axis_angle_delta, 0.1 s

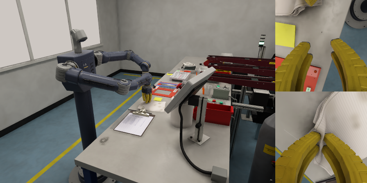R 544 220 881, 0 0 -100, 77 -64 0, 3. L 493 353 951, 6 -25 -97, -97 -22 0, 42. Camera 974 -1339 1661, -29 88 -38, 95 31 -3

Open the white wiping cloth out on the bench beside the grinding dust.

right position: -0.8 0.7 -1.1; rotation: -0.01 -1.00 -0.04 0.1; gripper: 2.5
left position: 0.0 0.0 0.0; rotation: 0.59 0.43 0.68 0.1; gripper: 4.0
